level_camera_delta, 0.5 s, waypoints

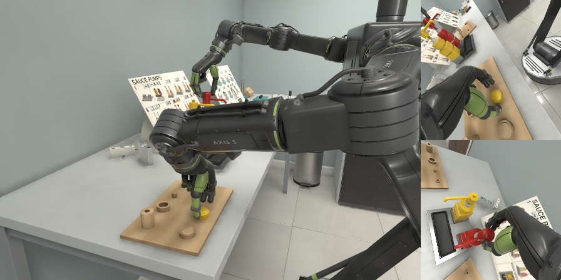R -14 151 1007, 6 100 6, -92 8 -37, 28, tips 15 24 125, 24 68 126, 7 68 126, -10 42 59, -22 41 54. L -17 332 565, 0 100 0, -29 0 -96, 51, tips 15 -14 124, 24 -80 125, 6 -80 126, -10 -41 66, -21 -39 59. Base. Camera 372, 0 31 95, 100 0 0

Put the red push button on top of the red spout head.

R500501500500500500520t500489500i500512500m500512500r500500501l501500500 L499513501500500500499t500499500i500501500m500501500r500500500l499499499 B500500500
